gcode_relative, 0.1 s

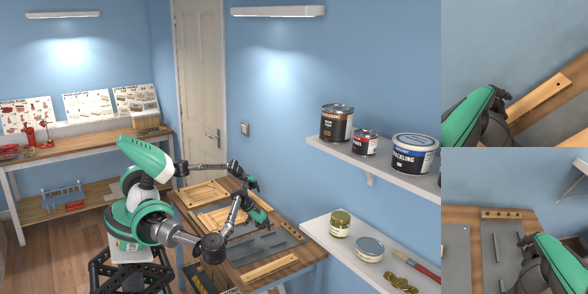R 582 -217 91, 0 21 -98, 83 -55 -12, 72, tips 15 -12 123, 15 106 123, 6 44 74, -10 40 66, -21 39 59. L 706 114 73, 1 -2 -100, -99 -10 0, 72, tips 15 12 123, 15 -106 124, 6 -44 74, -10 -40 66, -22 -39 59. Base. Camera -81 -1460 1089, 33 86 -38, 93 -37 -2

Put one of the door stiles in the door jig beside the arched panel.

T1 G91 G1 X-2.7 Y-12.6 Z0.9 A-0.9 B-0.6 C-2.8 S71.3
T2 G91 G1 X1.1 Y0.9 Z0.6 A0.1 B-0.2 C0.1 S72.1
